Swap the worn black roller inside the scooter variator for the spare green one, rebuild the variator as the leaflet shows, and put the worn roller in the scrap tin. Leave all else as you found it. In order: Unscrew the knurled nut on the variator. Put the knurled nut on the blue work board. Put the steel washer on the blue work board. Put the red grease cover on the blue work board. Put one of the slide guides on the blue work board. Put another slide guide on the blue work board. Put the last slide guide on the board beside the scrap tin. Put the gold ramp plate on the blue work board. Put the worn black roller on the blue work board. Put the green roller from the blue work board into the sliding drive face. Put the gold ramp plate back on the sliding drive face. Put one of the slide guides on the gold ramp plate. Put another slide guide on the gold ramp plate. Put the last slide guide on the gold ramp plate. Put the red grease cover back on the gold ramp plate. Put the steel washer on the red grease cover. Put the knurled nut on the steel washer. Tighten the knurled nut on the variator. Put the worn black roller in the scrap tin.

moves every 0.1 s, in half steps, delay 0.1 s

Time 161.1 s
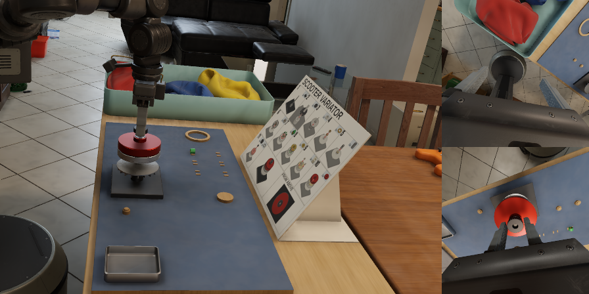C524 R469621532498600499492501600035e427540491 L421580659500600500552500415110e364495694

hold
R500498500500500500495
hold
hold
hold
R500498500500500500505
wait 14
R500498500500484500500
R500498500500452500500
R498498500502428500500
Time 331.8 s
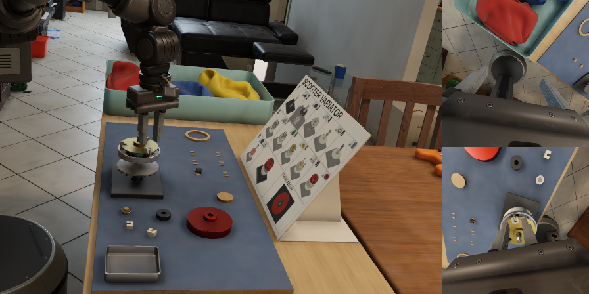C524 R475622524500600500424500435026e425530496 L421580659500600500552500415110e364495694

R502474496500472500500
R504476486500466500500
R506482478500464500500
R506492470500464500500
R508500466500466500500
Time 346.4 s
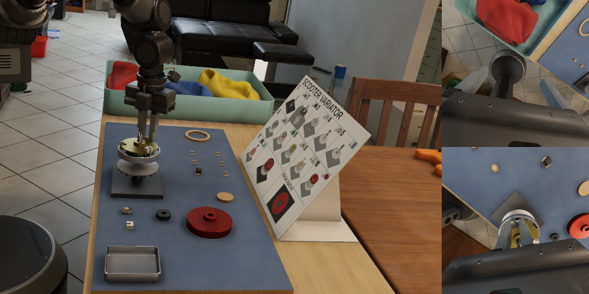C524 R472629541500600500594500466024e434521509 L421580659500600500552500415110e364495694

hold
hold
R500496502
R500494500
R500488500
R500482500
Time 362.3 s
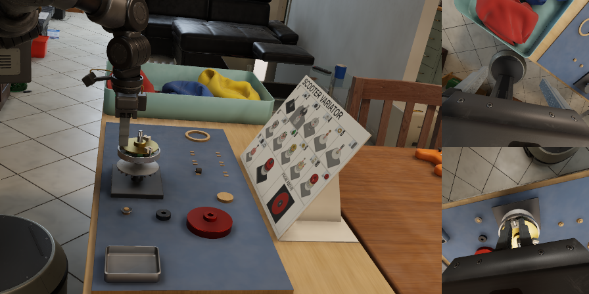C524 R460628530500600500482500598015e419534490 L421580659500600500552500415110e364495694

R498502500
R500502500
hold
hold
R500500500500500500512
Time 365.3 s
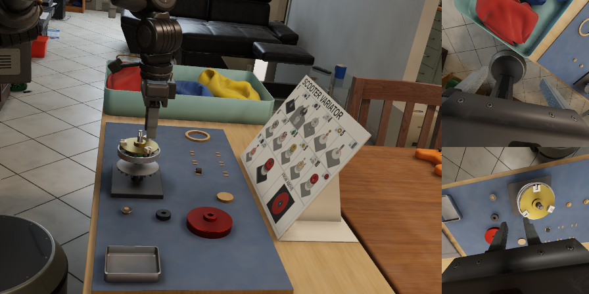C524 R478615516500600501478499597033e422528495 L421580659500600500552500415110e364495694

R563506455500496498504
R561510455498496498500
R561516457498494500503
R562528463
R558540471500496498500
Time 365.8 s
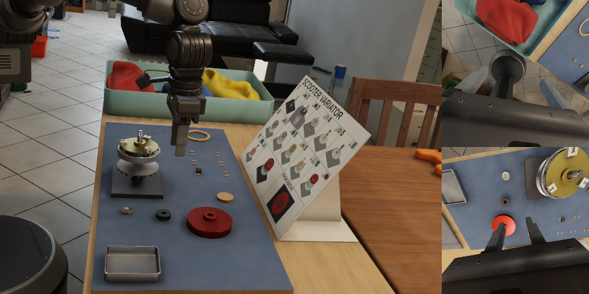C524 R494618504499600501474499596043e434531501 L421580659500600500552500415110e364495694

R554546475500496498500
R552546475500496498500
R550546477498496498500
R546544481498494498506
R536546486
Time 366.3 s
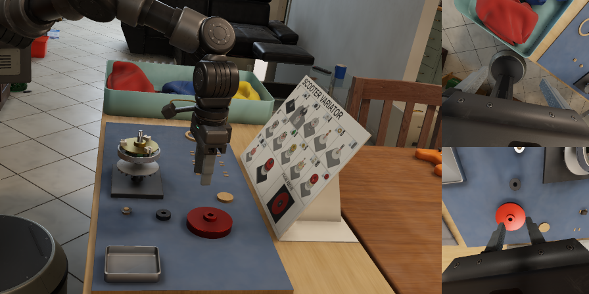C524 R509629497500600500470499595043e449540509 L421580659500600500552500415110e364495694

R526550490
R516550494500500498497
R508546498
R502538500
R498532500
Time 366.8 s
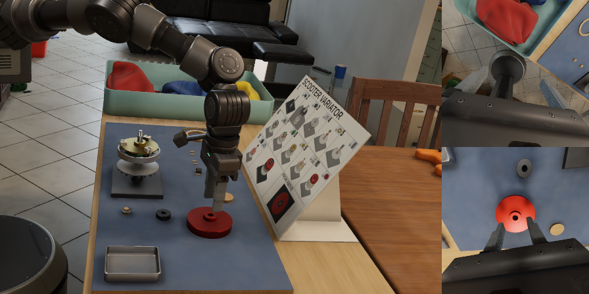C524 R515642494500600500468500595046e456550512 L421580659500600500552500415110e364495694

R498524500
R498518500
R500512500
R500510502
hold
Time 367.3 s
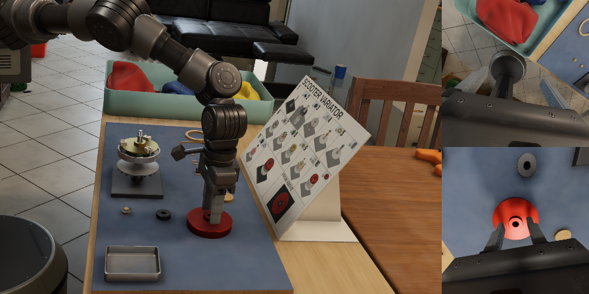C524 R515649494500600500468500595046e456553511 L421580659500600500552500415110e364495694

R498504500
hold
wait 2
R500500500500500500495
hold
hold
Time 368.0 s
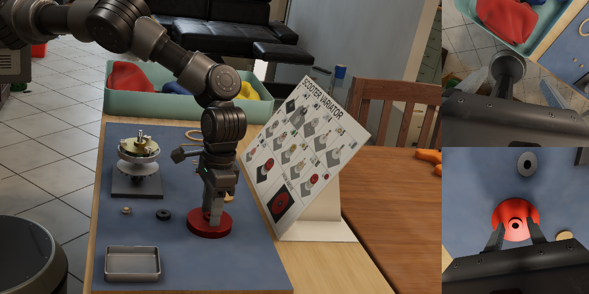C524 R515650494500600500468500595046e456554511 L421580659500600500552500415110e364495694

R500498500500500500505
R500498500500500500505
R500500500500500500505
R500500500500500500505
R500500500500500500505
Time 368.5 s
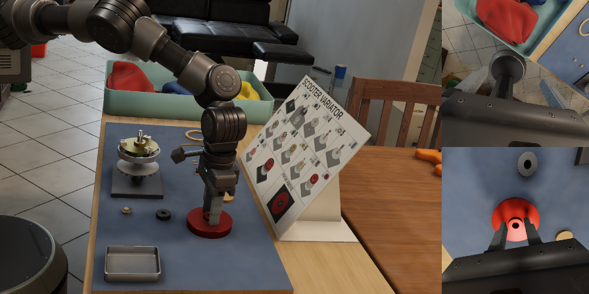C524 R515650494500600500468500595031e457554511 L421580659500600500552500415110e364495694

R498498500500500500505
R498498500500500500505
R500500500500500500505
hold
hold
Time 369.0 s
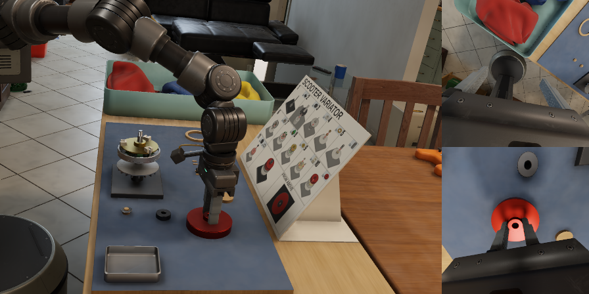C524 R514650494500600500468500595029e457554511 L421580659500600500552500415110e364495694

R500484502
R500470502
R500460502
R500456500
R500450500
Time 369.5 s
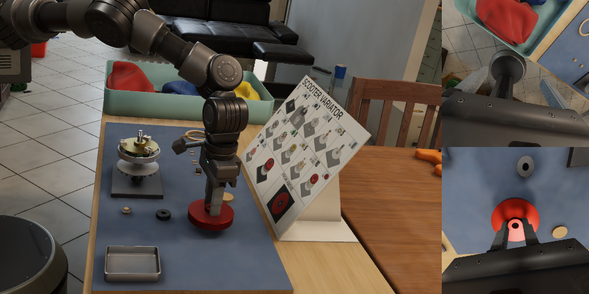C524 R515644494501600500468500595029e456551511 L421580659500600500552500415110e364495694

R500444500
R498440500
R496438502
R490436506
R480436514
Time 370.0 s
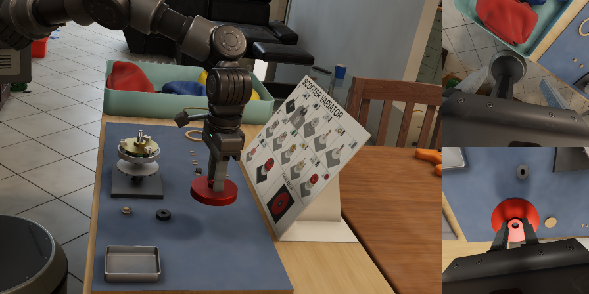C524 R514628494501600500468500595029e454543513 L421580659500600500552500415110e364495694

R462446526e462448488
R450456537
R445462541
R445466545
R445470547
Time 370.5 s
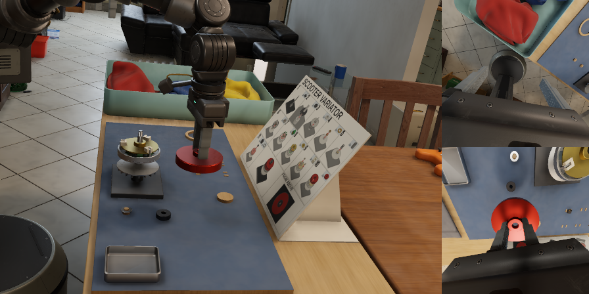C524 R503615502501600500468500595029e442531508 L421580659500600500552500415110e364495694

R445472547
R443478549
R441486551e460484481
R443494549e464476492
R447500549
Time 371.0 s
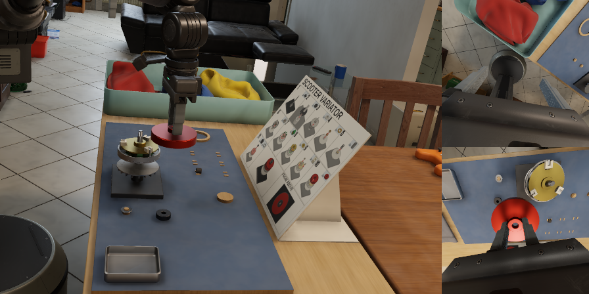C524 R488610515501600500468500595029e430525502 L421580659500600500552500415110e364495694

R447502547e472488492
R449500543
R453498541
R457500541
R462504534
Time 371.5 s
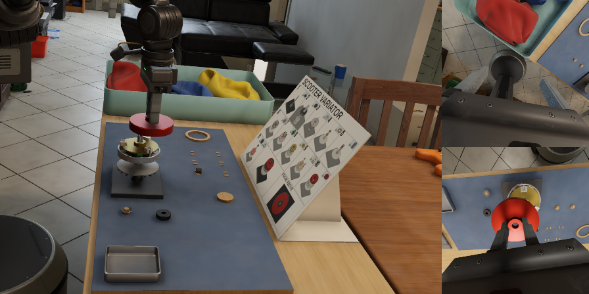C524 R475610527501600500468500595029e422522500 L421580659500600500552500415110e364495694

R470510526
R482518516500500502505
R492526506
R498524500
R498518500
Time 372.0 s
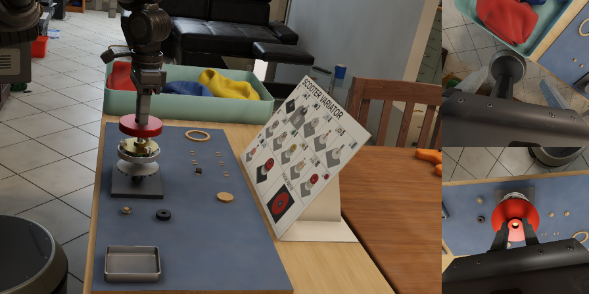C524 R469615532500600500468500595029e421524498 L421580659500600500552500415110e364495694

R498512500
R498508500
R500506500
hold
R500502500
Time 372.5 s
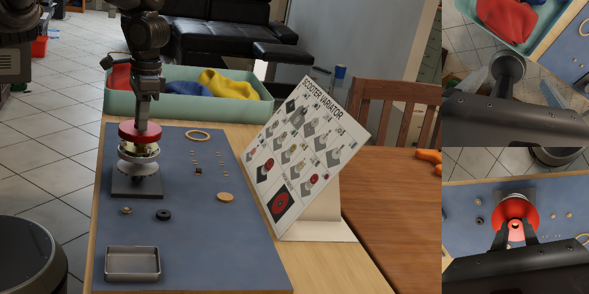C524 R469618532500600500468500595029e423526497 L421580659500600500552500415110e364495694

hold
hold
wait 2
R500502502
R500504502
R500506500
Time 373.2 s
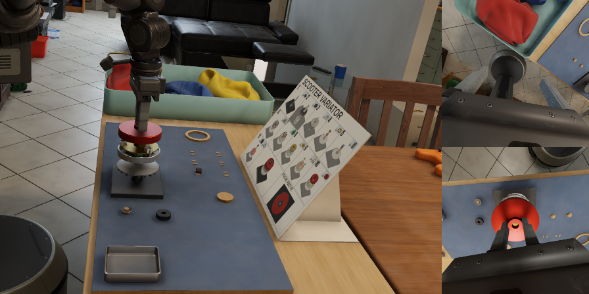C524 R469618532500600500468500595029e423526497 L421580659500600500552500415110e364495694

R500506500
R500506500
R498504500
R498504502
R500504500
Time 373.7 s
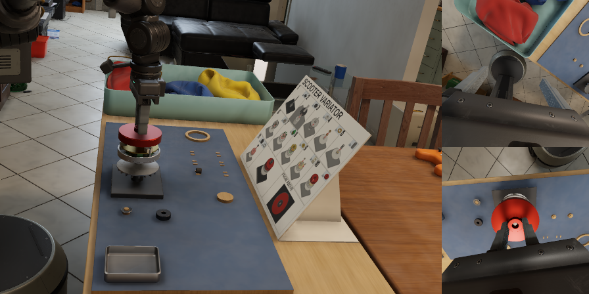C524 R469620532500600500468500595029e424528497 L421580659500600500552500415110e364495694

R500504500
R500504500
R498504500
R498504500
R500506500
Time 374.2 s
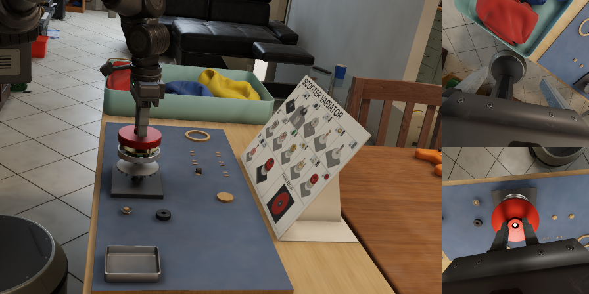C524 R469621532500600500468500595029e424528496 L421580659500600500552500415110e364495694

R502506500
R500504500
R500504500
R498504500
R498506500
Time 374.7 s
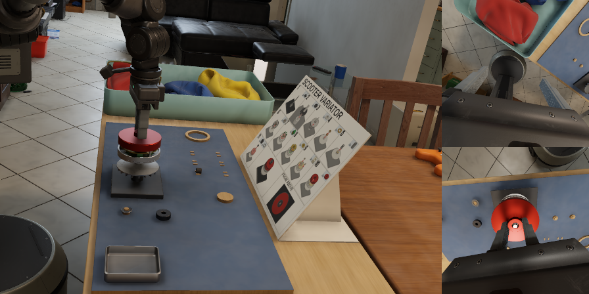C524 R469623532500600500468500595029e425529496 L421580659500600500552500415110e364495694

R500506500
R500506500
R500504500
R500502500
R498502500
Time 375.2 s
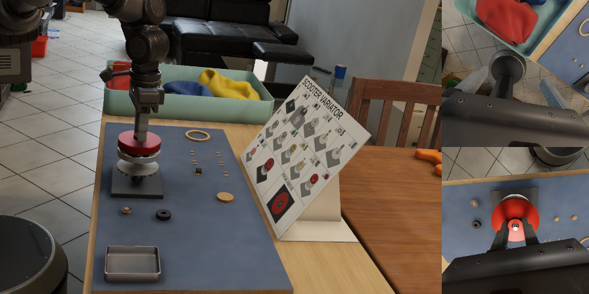C524 R469625532500600500468500595029e425531496 L421580659500600500552500415110e364495694

R498502502
R500502502
R500502500
R500502500
hold
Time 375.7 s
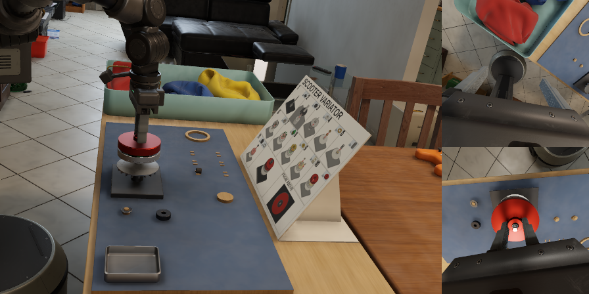C524 R469625532500600500468500595029e426531496 L421580659500600500552500415110e364495694

R498502502
hold
R500498500
hold
hold
hold
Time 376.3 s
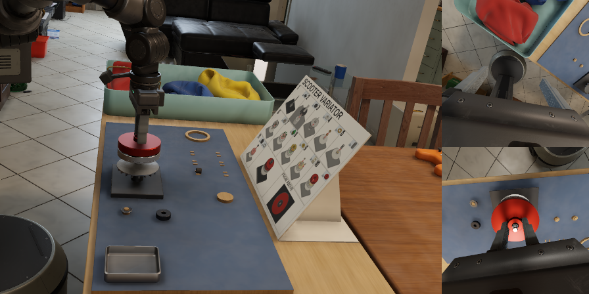C524 R469626532500600500468500595029e426531496 L421580659500600500552500415110e364495694

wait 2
R498500500500500500515
R498500500500500500511
hold
R500498500
hold
R500496500
R498494500
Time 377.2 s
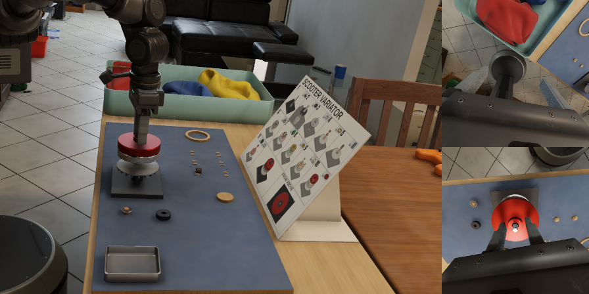C524 R469625532500600500468500595040e426531495 L421580659500600500552500415110e364495694

R498488500
R500482500
R500484500
hold
hold
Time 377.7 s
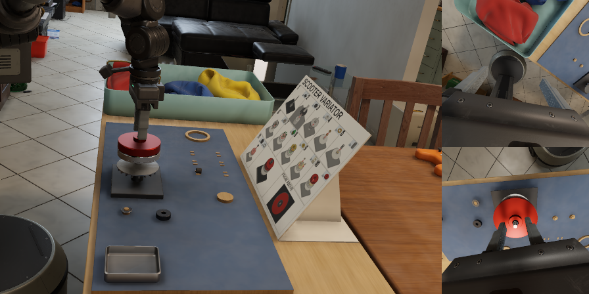C524 R469622532500600500468500595040e424529496 L421580659500600500552500415110e364495694

R500498500
R500486500
R498472500
R498460496
R500456486
R500468468502498500500
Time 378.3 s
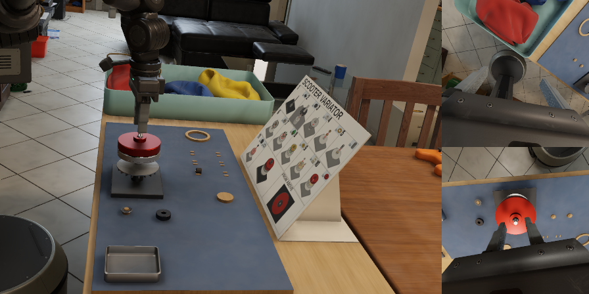C524 R469617531500600500468500595040e422526497 L421580659500600500552500415110e364495694

R499486450500496500500
R501498438500494500500
R501504430500492500503
R501506428500492500500
R501508428498494500500
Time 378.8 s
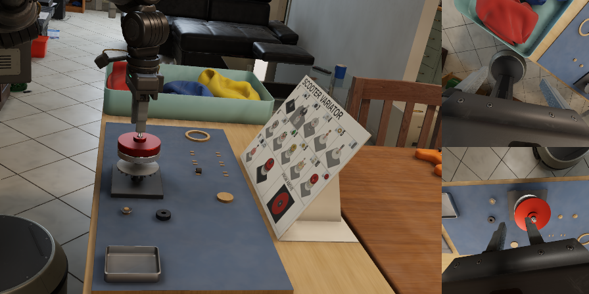C524 R469613518500600501464499593040e414525494 L421580659500600500552500415110e364495694

R501522432498494500495
R499538440498494500500
R501554456500492498495
R504564468500492498500
R500570478498494500500
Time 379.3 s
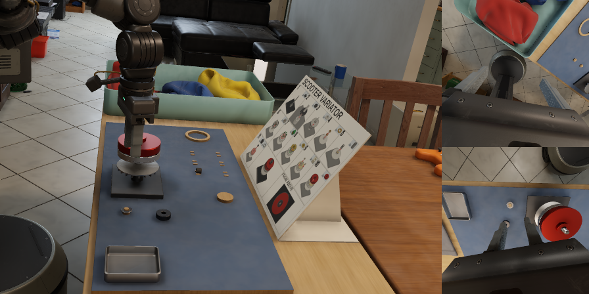C524 R469621501500600501458499591037e412529490 L421580659500600500552500415110e364495694

R498570484498494500500
R498568492500494500500
R498564498500494500503
R500558500
R502550500
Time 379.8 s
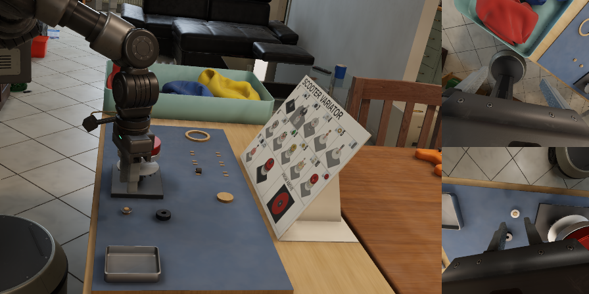C524 R469640497500600501453499588037e416539487 L421580659500600500552500415110e364495694

R500542500500500498496
R498534500
R498524502
R498516502498500500507
R500512502
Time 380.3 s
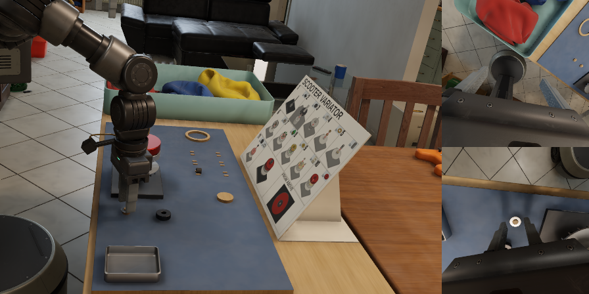C524 R469651497500600501452499588036e419545486 L421580659500600500552500415110e364495694

R500508500500500500500
R500506500
hold
R498502500
hold
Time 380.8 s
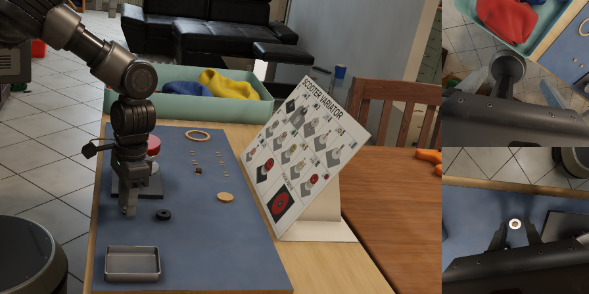C524 R469653497500600500452500588036e420547485 L421580659500600500552500415110e364495694

hold
hold
R500498500500500500497
R500498498500500500508
hold
R498500500500500500497
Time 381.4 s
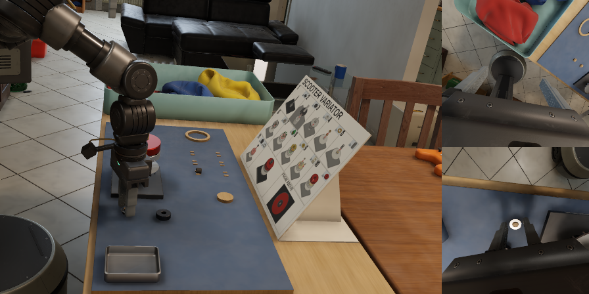C524 R469653497500600500452500588033e420546485 L421580659500600500552500415110e364495694

hold
hold
R500498500500500500497
hold
R500500500500500500497
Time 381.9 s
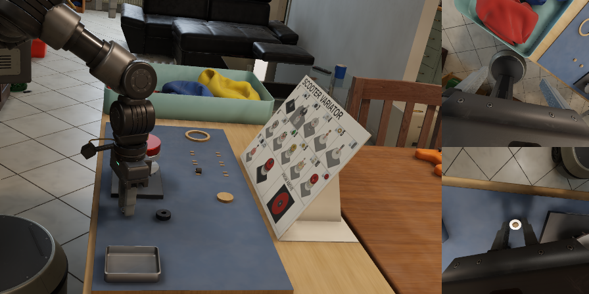C524 R469653497500600500452500588027e420546485 L421580659500600500552500415110e364495694

hold
R500500500500500500497
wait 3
R500498500
R500496500
R500494500
R500490500
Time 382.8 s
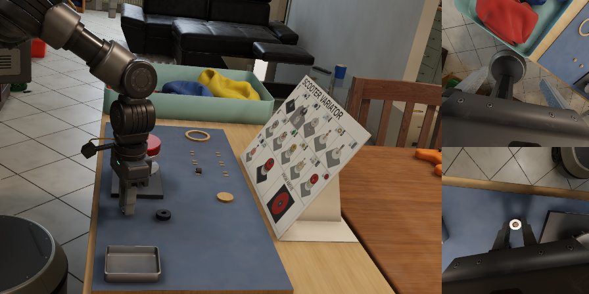C524 R469653497500600500452500588024e420546485 L421580659500600500552500415110e364495694

R500486500
R498484500
R500478500
R502472502
R500464502
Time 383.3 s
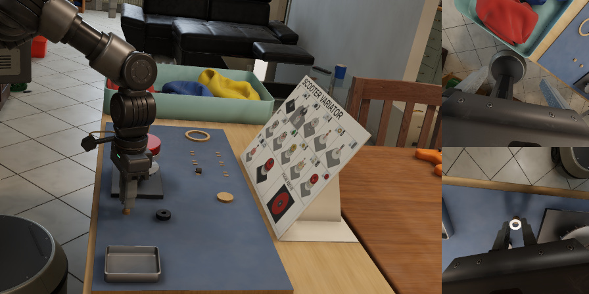C524 R469648497500600500452500588024e419544486 L421580659500600500552500415110e364495694

R498458500
R498452500
R498448500
R500442500
R500438500
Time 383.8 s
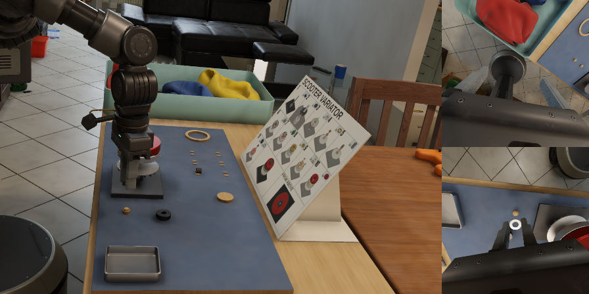C524 R469636497500600500452500588024e415537487 L421580659500600500552500415110e364495694

R500436502
R500432502
R500434512
R500442528
R499460548e500472518
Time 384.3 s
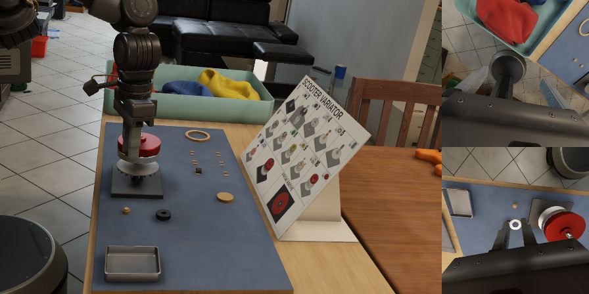C524 R469618499500600500452500588024e410528490 L421580659500600500552500415110e364495694

R499478562
R501490568
R501494568
R501494566
R499492564
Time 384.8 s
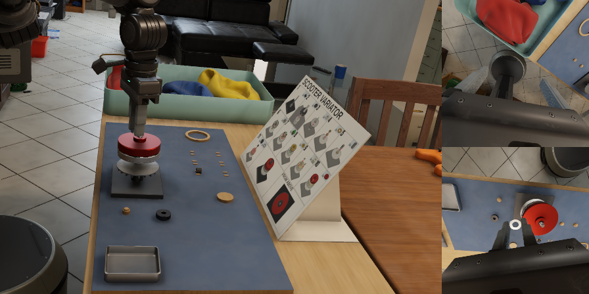C524 R469613515500600500452500588024e413524494 L421580659500600500552500415110e364495694

R499492558
R501494552
R501498546
R500504538
R498514524
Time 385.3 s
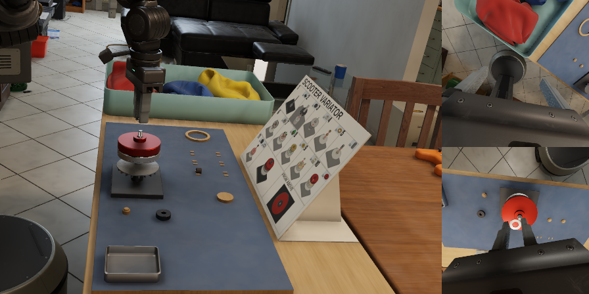C524 R469612530500600500452500588024e419523497 L421580659500600500552500415110e364495694

R498522510
R500522502
R500518500
R500514500
R500510500
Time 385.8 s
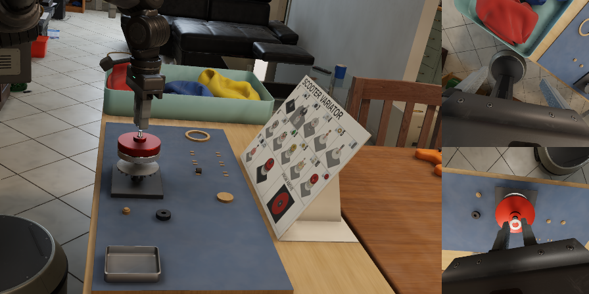C524 R469617532500600500452500588024e422526497 L421580659500600500552500415110e364495694

R500506500
hold
hold
hold
R500500500
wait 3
R498502500
R498504500
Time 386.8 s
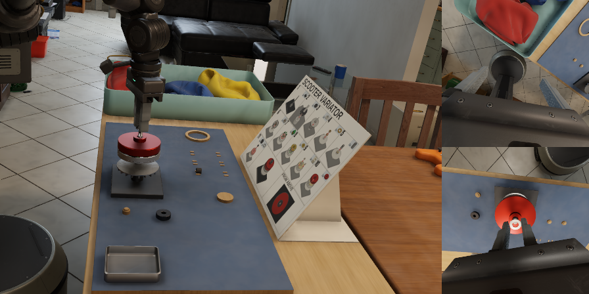C524 R469618532500600500452500588024e423527497 L421580659500600500552500415110e364495694

R498506500
R498506498
R500506498
R500506500
R498506502
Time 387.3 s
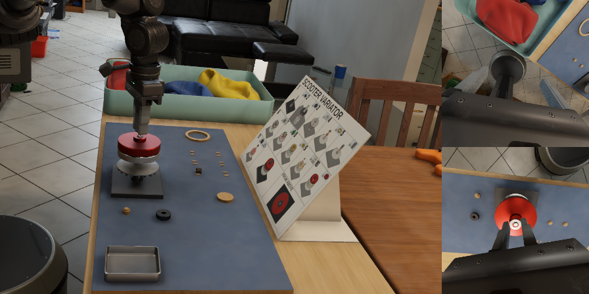C524 R469620531500600500452500588024e423528496 L421580659500600500552500415110e364495694

R498506502
R500506500
hold
R500504500
R500504500
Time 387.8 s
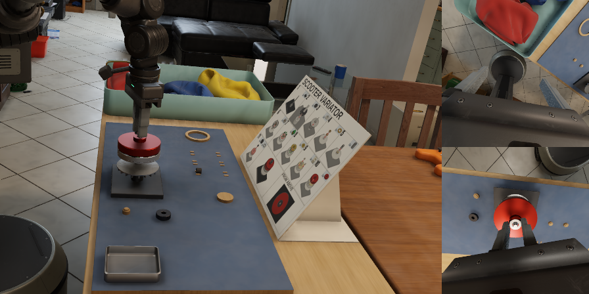C524 R469622531500600500452500588024e424529496 L421580659500600500552500415110e364495694

R500504500
R500504500
R500504500
R500504500
hold
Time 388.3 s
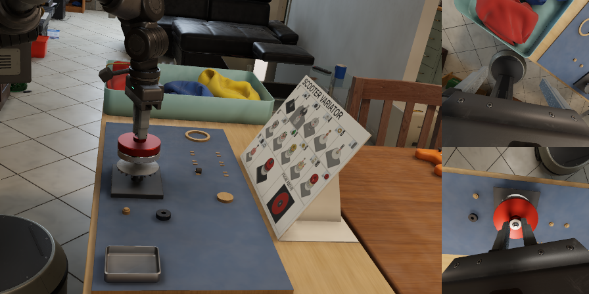C524 R469623531500600500452500588024e424530496 L421580659500600500552500415110e364495694

hold
R498502502
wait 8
R500500500
hold
hold
hold
hold
R500502500
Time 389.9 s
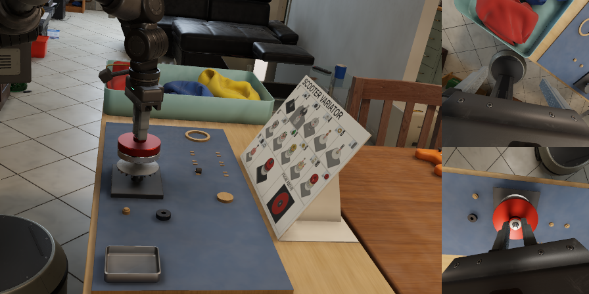C524 R469623532500600500452500588024e424530495 L421580659500600500552500415110e364495694

hold
R500500500
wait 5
R500500500500500500510
hold
hold
R500498500
hold
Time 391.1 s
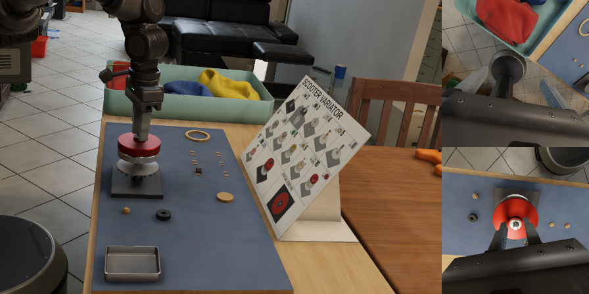C524 R469624531500600500452500588034e424530495 L421580659500600500552500415110e364495694

R500496500
R500492500
R500486500
R500484500
R500490500
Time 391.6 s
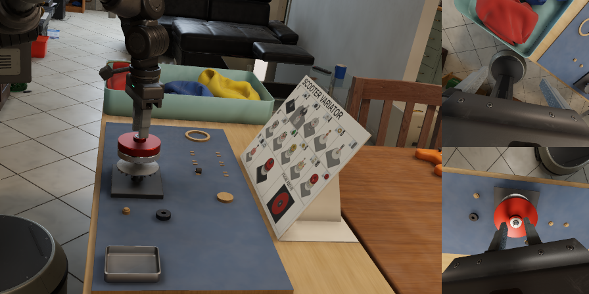C524 R469621531500600500452500588034e424529496 L421580659500600500552500415110e364495694

R500496500
hold
hold
R500484500
R500470500500498500500
R502464494500488500500
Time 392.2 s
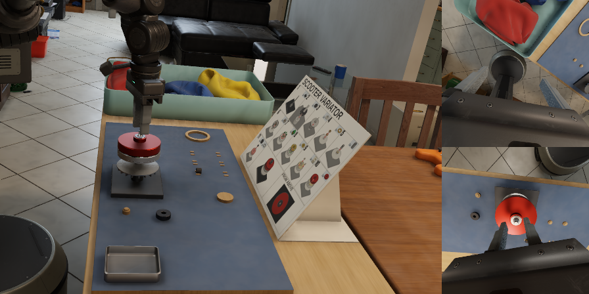C524 R469618531500600500452500588034e423527496 L421580659500600500552500415110e364495694

R506464486500476500500
R516478472500470500500
R521496458500466500500
R529504448500464500500
R531506446500464500503
